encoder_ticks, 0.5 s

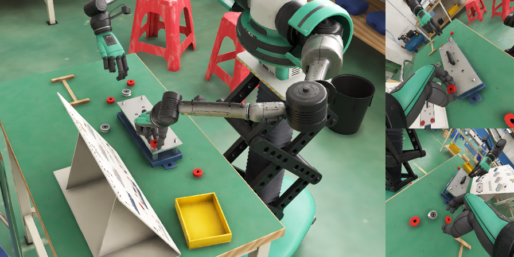R joints 74 65 -74 93 116 -74 -75, 465 -249 92, 0 0 -100, -9 100 0, 36, tips 15 21 125, 24 72 125, 6 72 125, -10 41 65, -22 40 58. L joints 91 50 -96 93 116 -55 -55, 498 118 82, 0 0 -100, -5 100 0, 17, tips 16 -29 124, 24 -60 126, 6 -62 125, -9 -40 58, -21 -40 53. Torso joints 245. Base. Camera 997 1160 1053, -40 -67 -62, -88 48 5
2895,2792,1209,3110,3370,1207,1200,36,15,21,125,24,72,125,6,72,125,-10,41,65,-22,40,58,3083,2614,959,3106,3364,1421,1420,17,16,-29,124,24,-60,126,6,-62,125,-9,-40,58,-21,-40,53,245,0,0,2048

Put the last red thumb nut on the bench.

2896,2790,1209,3108,3370,1206,1200,36,15,21,125,23,72,125,6,72,125,-10,40,66,-21,39,59,3161,2683,857,3310,2903,1580,2235,2,17,-50,118,22,-50,122,6,-54,122,-10,-41,56,-21,-42,51,245,0,0,2048
